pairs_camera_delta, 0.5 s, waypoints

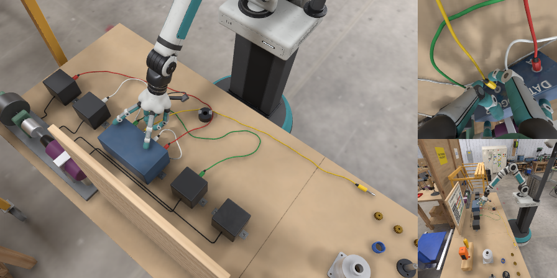R -198 -49 1117, -25 70 67, -58 45 -68, 158, tips 0 28 100, 15 -5 147, 69 96 129, -69 95 129, -16 -6 147. Base. Camera 1008, 1 -48 -88

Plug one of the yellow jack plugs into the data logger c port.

position x=+5 y=-5 z=+5 rotation rx=+0.1 ry=+0.1 rz=+0.0 grip=-1 thumb thumb_x=+0 thumb_y=+0 thumb_z=-1 index index_x=-3 index_y=+1 index_z=+0 middle middle_x=-1 middle_y=-2 middle_z=+1 ring ring_x=+0 ring_y=-1 ring_z=+0 little little_x=+3 little_y=+1 little_z=+0 | base forward=+0 left=+0 turn_left=+0.0
